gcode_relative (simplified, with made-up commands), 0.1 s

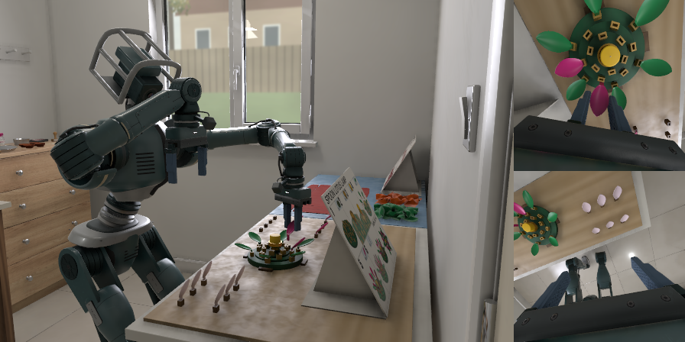R 377 -178 295, 0 0 -100, 0 -100 0, 110. L 524 136 101, 0 1 -100, -93 36 0, 31. Base. Camera 1065 -1068 496, -48 86 -17, 88 48 0

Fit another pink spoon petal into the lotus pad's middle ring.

T2 G91 G1 X-0.2 Y-0.2 Z-0.5 A0.0 B0.0 C0.0 S26.1
